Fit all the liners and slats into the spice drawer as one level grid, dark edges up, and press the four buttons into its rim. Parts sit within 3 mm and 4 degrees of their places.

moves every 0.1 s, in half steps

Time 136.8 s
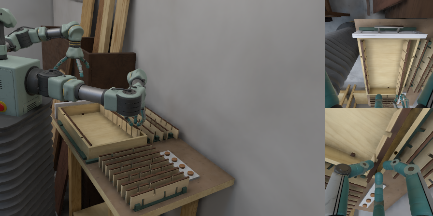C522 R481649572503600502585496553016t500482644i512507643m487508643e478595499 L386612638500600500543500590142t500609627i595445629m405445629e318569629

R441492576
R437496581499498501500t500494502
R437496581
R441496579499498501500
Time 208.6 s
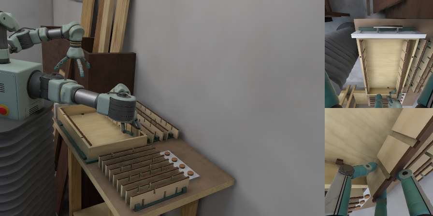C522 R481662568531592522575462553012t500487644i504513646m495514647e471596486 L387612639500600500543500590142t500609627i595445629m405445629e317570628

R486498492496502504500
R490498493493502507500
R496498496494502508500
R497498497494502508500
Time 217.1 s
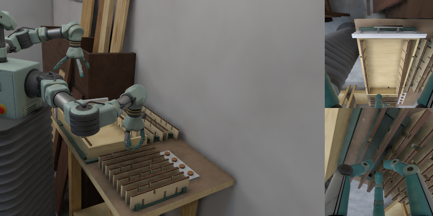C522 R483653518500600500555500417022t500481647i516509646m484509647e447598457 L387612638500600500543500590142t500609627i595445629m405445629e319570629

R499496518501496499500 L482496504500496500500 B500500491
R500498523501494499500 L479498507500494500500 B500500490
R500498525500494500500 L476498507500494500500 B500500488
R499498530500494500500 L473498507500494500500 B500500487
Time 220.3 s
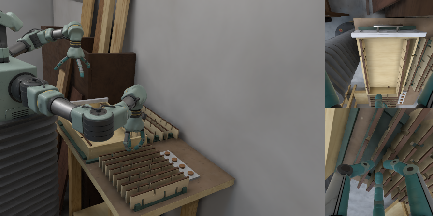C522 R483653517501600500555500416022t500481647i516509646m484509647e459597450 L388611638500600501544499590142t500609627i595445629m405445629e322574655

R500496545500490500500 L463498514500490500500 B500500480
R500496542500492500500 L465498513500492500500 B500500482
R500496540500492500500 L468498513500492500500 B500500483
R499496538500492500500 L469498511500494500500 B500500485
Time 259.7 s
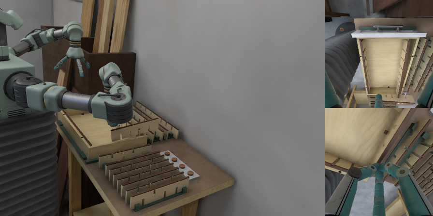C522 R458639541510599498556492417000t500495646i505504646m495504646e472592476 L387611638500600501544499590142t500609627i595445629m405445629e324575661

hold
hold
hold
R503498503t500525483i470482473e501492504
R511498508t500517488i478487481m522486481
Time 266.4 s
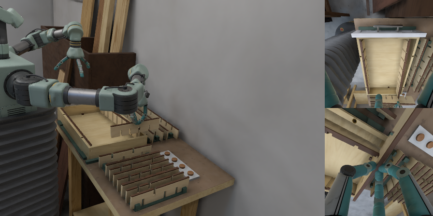C522 R484641558506600494554492416002t500486646i504504645m494504644e474590491 L387612638500600501544499590142t500609627i595445629m405445629e324574661

R496484499
R497486500
R497490500
R499492499
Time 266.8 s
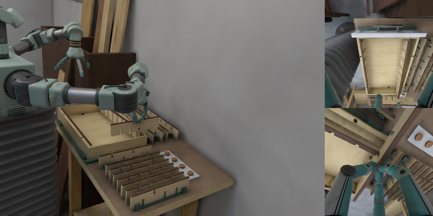C522 R484640558506600494554492417002t500486646i504504645m494504644e474589491 L387612638500600501544499590142t500609627i595445629m405445629e324574661

hold
hold
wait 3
R496498501
R496500501
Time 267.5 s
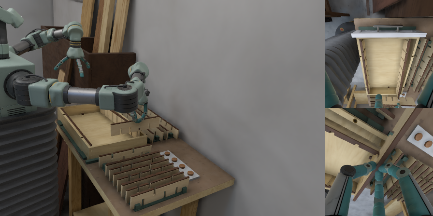C522 R485639558506600494554492416002t500486646i504504645m494504644e474588491 L387612638500600501544499590142t500609627i595445629m405445629e324574661

R496504501503500500500
R497506500
R497506497
R496506499
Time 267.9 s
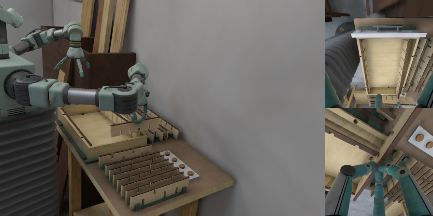C522 R484641558506600495554493416002t500486646i504504645m494504644e474589491 L387612638500600501544499590142t500609627i595445629m405445629e324574661

R496506499
R497506500501500501500
R499506501
R499506501
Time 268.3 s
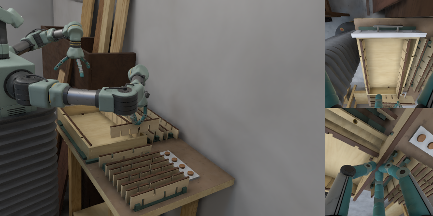C522 R484642558505600496554494416002t500486646i504504645m494504644e474590490 L387612638500600501544499590142t500609627i595445629m405445629e324574661

R499506501
hold
R497502500
R497500500
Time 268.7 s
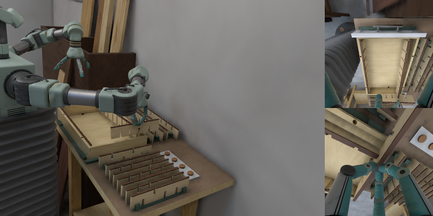C522 R485644558505600496554494416002t500486646i504504645m494504644e474591491 L387612638500600501544499590142t500609627i595445629m405445629e324574661

hold
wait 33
R497494500
hold
R496490501
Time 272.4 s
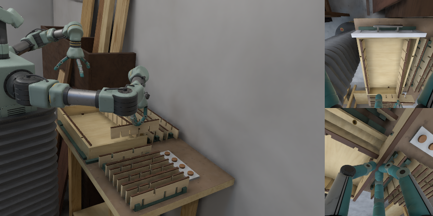C522 R485643558505600496554494416002t500486646i504504645m494504644e474591491 L387612638500600501544499590142t500609627i595445629m405445629e324574661

hold
hold
R497500500
R497504500
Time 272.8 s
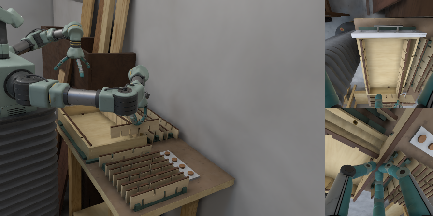C522 R484643559505600496554494416002t500486646i504504645m494504644e474591491 L387612638500600501544499590142t500609627i595445629m405445629e324574661

R497506500
R497500500
R497494500
R497490500i473482474
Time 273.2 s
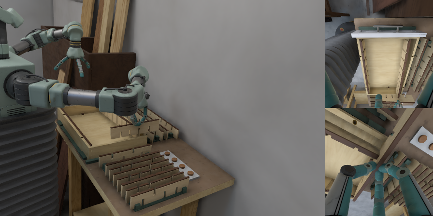C522 R485644558505600496554494416002t500486646i504504645m494504644e474591491 L387612638500600501544499590142t500609627i595445629m405445629e324574661

R497488500
R496492499
R497498497
R497504497
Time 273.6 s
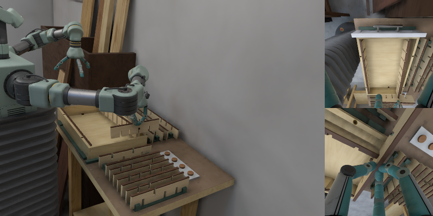C522 R485643558505600496554494416002t500486646i504504645m494504644e474591491 L387612638500600501544499590142t500609627i595445629m405445629e324574661

R497504497
R499500499
R497492500
R497490500
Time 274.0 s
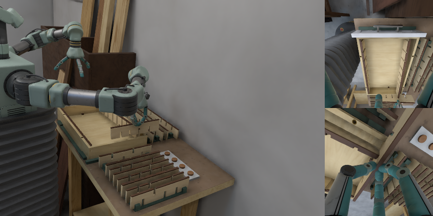C522 R485644558505600496554494416002t500486646i504504645m494504644e474591491 L387612638500600501544499590142t500609627i595445629m405445629e324574661

R494488500
R494494500
R496498499
R497504500
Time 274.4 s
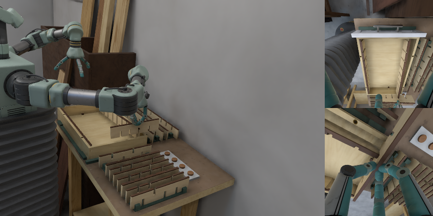C522 R484643558505600496554494416002t500486646i504504645m494504644e474591491 L387612638500600501544499590142t500609627i595445629m405445629e324574661

R499504501
R499500501
R499494501
R497490500
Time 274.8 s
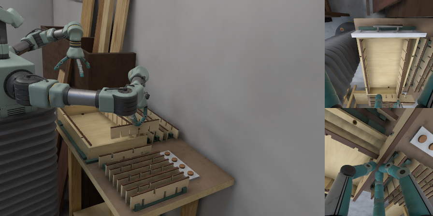C522 R485644558505600496554494416002t500486646i504504645m494504644e474591491 L387612638500600501544499590142t500609627i595445629m405445629e324574661

R497490500
hold
R497498500
R497502500
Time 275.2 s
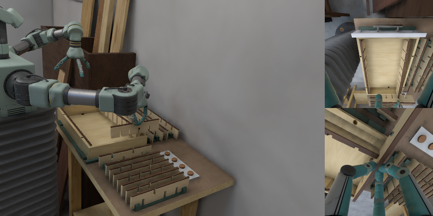C522 R485643559505600496554494416002t500486646i504504645m494504644e474591491 L387612638500600501544499590142t500609627i595445629m405445629e324574661

R497506500
R497500500
R497494500
R497490500
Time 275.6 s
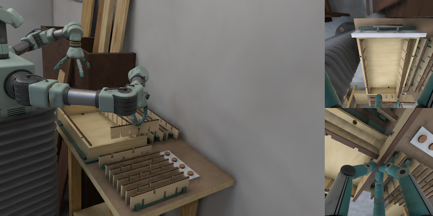C522 R485644558505600496554494416002t500486646i504504645m494504644e474591491 L387612638500600501544499590142t500609627i595445629m405445629e324574661

R497488500
R496492499
R496498496
R496504496
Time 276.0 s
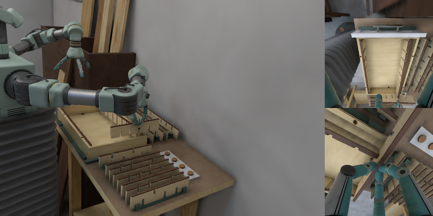C522 R484643558505600496554494416002t500486646i504504645m494504644e474591491 L387612638500600501544499590142t500609627i595445629m405445629e324574661

R497506497
R497500497
R496494499
R497490500
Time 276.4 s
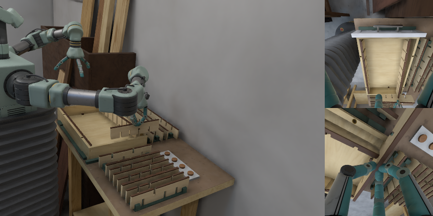C522 R484644558505600496554494416002t500486646i504504645m494504644e474591490 L387612638500600501544499590142t500609627i595445629m405445629e324574661

R497488500
R497492500
R497498500
R497504500
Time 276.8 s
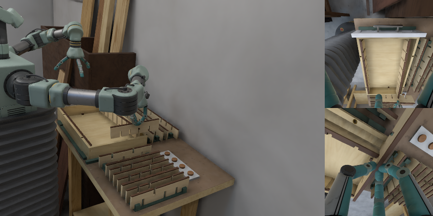C522 R484643558505600496554494416002t500486646i504504645m494504644e474591490 L387612638500600501544499590142t500609627i595445629m405445629e324574661

R500506500
R499502501
R497494500
R497490500
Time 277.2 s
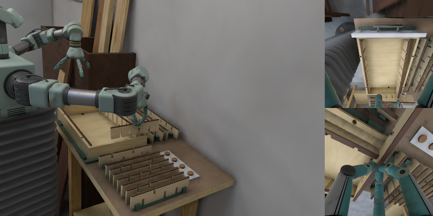C522 R485644558505600496554494416002t500486646i504504645m494504644e474591491 L387612638500600501544499590142t500609627i595445629m405445629e324574661

R496488499
R496492499
R496498499
R497504500
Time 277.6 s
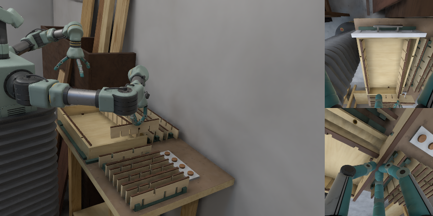C522 R484643558505600496554494416002t500486646i504504645m494504644e474591491 L387612638500600501544499590142t500609627i595445629m405445629e324574661

R497508500
R499502501
R497496500
hold
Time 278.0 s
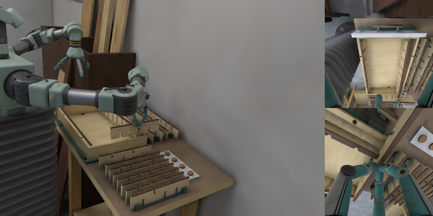C522 R484644558505600496554494416002t500486646i504504645m494504644e474591491 L387611638500600501544499590142t500609627i595445629m405445629e324574661

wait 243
R499498499
R499500499
hold
R499502499
hold
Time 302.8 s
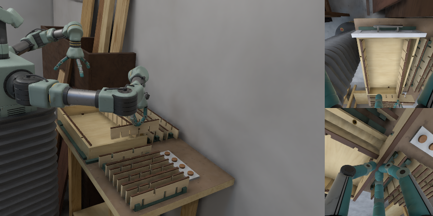C522 R485644558505600496554494416002t500486646i504504645m494504644e474591491 L387611638500600501544499590142t500609627i595445629m405445629e324574661

hold
R497502500
hold
hold
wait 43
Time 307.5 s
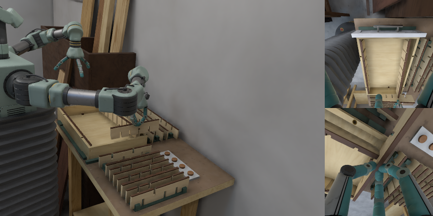C522 R484644558505600496554494416002t500486646i504504645m494504644e474591491 L387611638500600501544499590142t500609627i595445629m405445629e324574661

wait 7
R497496500
R496490499
R497496497
R499500499
R499500499
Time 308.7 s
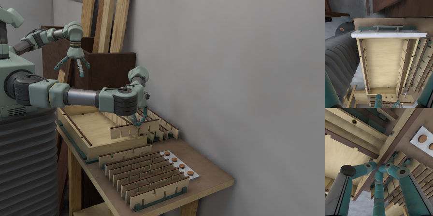C522 R485644558505600496554494416002t500486646i504504645m494504644e474591490 L387612638500600501544499590142t500609627i595445629m405445629e324574661

R497492500
R497496500
R497500500
R497498500
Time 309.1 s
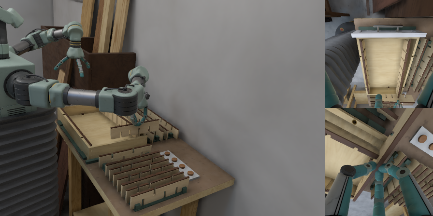C522 R485644558505600496554494416002t500486646i504504645m494504644e474591491 L387611638500600501544499590142t500609627i595445629m405445629e324574661

R496492501
R496496501
R497500500
R497498500
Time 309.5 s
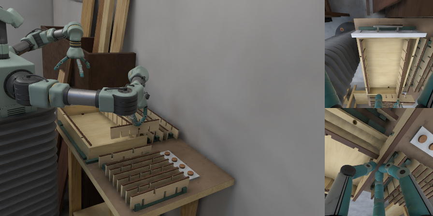C522 R485644558505600496554494416002t500486646i504504645m494504644e474591491 L387612638500600501544499590142t500609627i595445629m405445629e324574661

R497492500
R497494500
R499500499
R499498499
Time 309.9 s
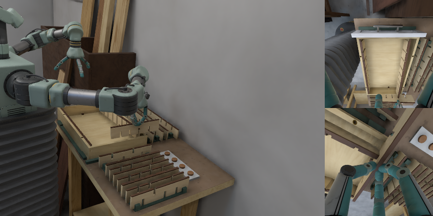C522 R485644558505600496554494416002t500486646i504504645m494504644e474591491 L387612638500600501544499590142t500609627i595445629m405445629e324574661

R496494499
R496494499
R496500499
R497498500
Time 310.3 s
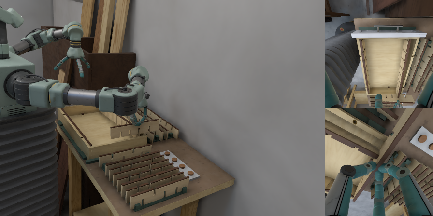C522 R484644558505600496554494416002t500486646i504504645m494504644e474591491 L387612638500600501544499590142t500609627i595445629m405445629e324574661

R497494500
R497496500
R497502500
R497500500
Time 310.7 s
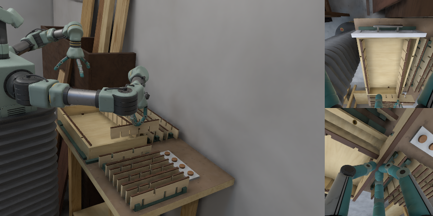C522 R484644558505600496554494416002t500486646i504504645m494504644e474591491 L387612638500600501544499590142t500609627i595445629m405445629e324574661

R497492500e501508507
R497494500
R496500499
R496498499
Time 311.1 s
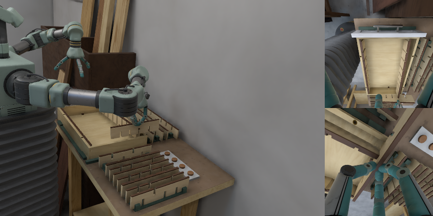C522 R484644558505600496554494416002t500486646i504504645m494504644e474592491 L387612638500600501544499590142t500609627i595445629m405445629e324574661

R496492499
R497494500
R497500500
R499498499
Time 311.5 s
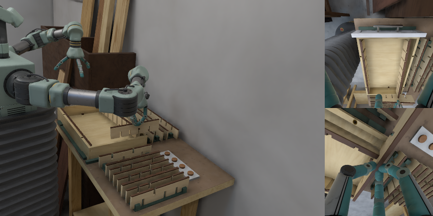C522 R484644558505600496554494416002t500486646i504504645m494504644e474592491 L387612638500600501544499590142t500609627i595445629m405445629e324574661

R499492499
R499492499
R499500499
R499498499
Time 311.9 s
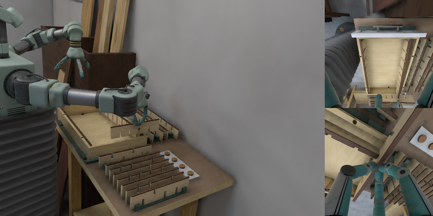C522 R485644558505600496554494416002t500486646i504504645m494504644e474592491 L387612638500600501544499590142t500609627i595445629m405445629e324574661

R497494500
R497496500
R496502499
R496502499
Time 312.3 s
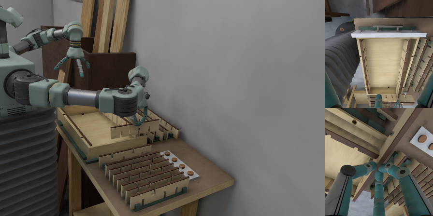C522 R485644558505600496554494416002t500486646i504504645m494504644e474592491 L387612638500600501544499590142t500609627i595445629m405445629e324574661

R496494499
R497496500
R499502499
R499500499
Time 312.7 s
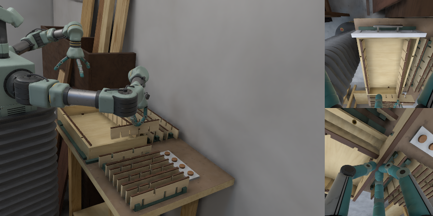C522 R485644558505600496554494416002t500486646i504504645m494504644e474592491 L387612638500600501544499590142t500609627i595445629m405445629e324574661

R497492500
R497494500
R496500501
R494498500
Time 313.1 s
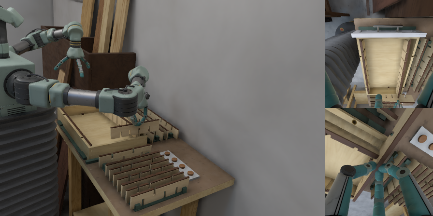C522 R485644558505600496554494416002t500486646i504504645m494504644e474592491 L387612638500600501544499590142t500609627i595445629m405445629e324574661

R494494500
R496496499
R497502500
R497498500
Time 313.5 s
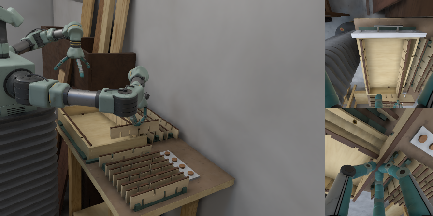C522 R484644558505600496554494416002t500486646i504504645m494504644e474592491 L387612638500600501544499590142t500609627i595445629m405445629e324574661

R497492500
R499494499
R499500499
R497498500
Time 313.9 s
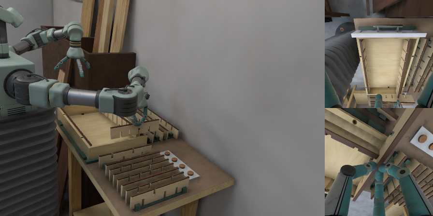C522 R485644558505600496554494416002t500486646i504504645m494504644e474592491 L387612638500600501544499590142t500609627i595445629m405445629e324574661

R497492500
R497494500
R496500499
R496504499
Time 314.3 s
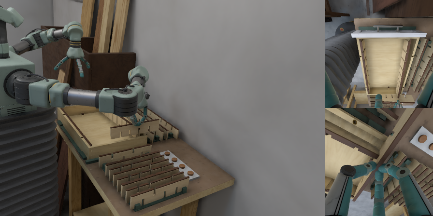C522 R484644558505600496554494416002t500486646i504504645m494504644e474592491 L387612638500600501544499590142t500609627i595445629m405445629e324574661

hold
hold
R496494499
R497490497
R497494497
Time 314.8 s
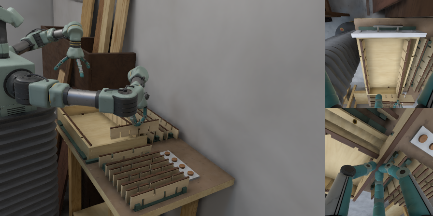C522 R484644558505600496554494416002t500486646i504504645m494504644e474592490 L387612638500600501544499590142t500609627i595445629m405445629e324574661

R497500497
R499500501
R500494503
R501496504
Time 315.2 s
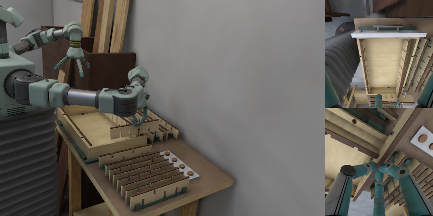C522 R485644558505600496554494416002t500486646i504504645m494504644e474592491 L387611638500600501544499590142t500609627i595445629m405445629e324574661

R500500503
R496498499
R493492496
R493496496
